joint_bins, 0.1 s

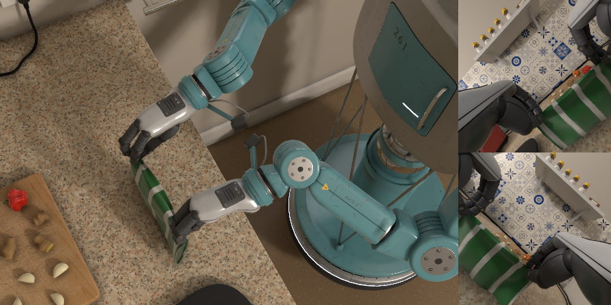R joints 43 15 -39 99 -9 -60 43, 642 -89 997, 57 6 -82, 82 8 57, 0, tips 16 40 123, 22 52 125, 5 52 124. L joints 46 13 -47 100 -17 -70 53, 631 78 997, 58 1 -82, -82 -2 -58, 0, tips 17 -44 122, 21 -57 124, 4 -54 123. Torso joints 317. Camera 788 434 2094, -24 -37 -90, -88 47 4

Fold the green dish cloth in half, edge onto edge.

117 131 127 137 121 128 131 0 128 128 128 128 128 128 128 128 128 118 130 125 136 120 127 132 0 128 128 128 128 128 128 128 128 128 128
